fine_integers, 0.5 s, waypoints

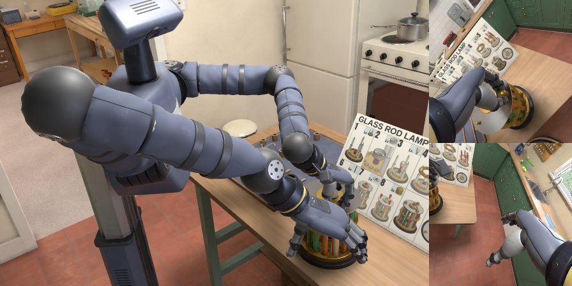R 414 -373 340, 0 0 -100, 100 0 0, 96, tips 15 -12 123, 21 106 124, 4 106 125, -13 107 122, -28 104 102. L 512 -84 204, 0 0 -100, -96 -30 0, 12, tips 15 -32 124, 24 -59 126, 5 -59 125, -10 -43 56, -22 -42 51. Base. Camera 287 -917 892, -8 87 -49, 99 3 -11
41364,-37285,34008,-22201,-22219,-5,9600,1495,-1195,12309,2112,10565,12424,394,10619,12530,-1255,10669,12162,-2816,10436,10223,51184,-8358,20359,-25240,18615,15,1217,1506,-3182,12442,2382,-5947,12558,519,-5851,12503,-1045,-4333,5563,-2184,-4192,5088,0,0,0

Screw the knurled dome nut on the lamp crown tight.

41361,-37222,34009,-22195,-22198,-3,9600,1493,-1193,12310,2112,10562,12425,394,10616,12531,-1256,10666,12164,-2816,10434,10224,51300,-8369,20441,-23247,21085,-16,7,1652,-5378,11653,2138,-4731,12129,533,-5008,12097,-1068,-4303,5560,-2138,-4188,5089,-3,1,-8
